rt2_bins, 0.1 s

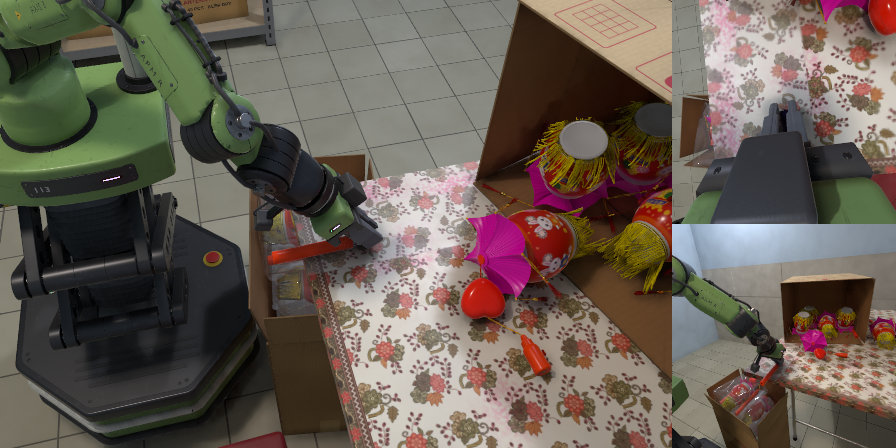R 345 447 21, -2 58 -81, 100 3 0, 13. Camera 881 268 704, -63 15 -76, 24 97 0

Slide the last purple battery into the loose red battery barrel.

0 128 127 128 128 128 128 255
